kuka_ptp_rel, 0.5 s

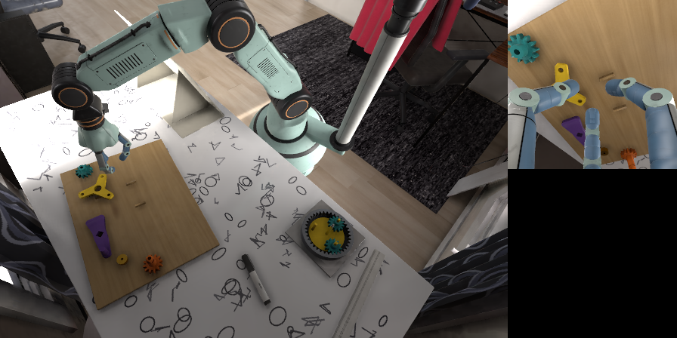R joints 34 22 82 9 66 -138, 465 -292 106, 0 1 -100, -19 98 1, 36, tips 0 -26 146, 22 13 146, -22 13 146. Torso joints 48. Base. Camera 686 252 753, -54 -26 -80, -54 84 9

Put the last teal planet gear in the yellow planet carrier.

PTP_REL {A1 4.78, A2 14.74, A3 -24.72, A4 0.29, A5 10.52, A6 -2.85}
GRIP(35.4)
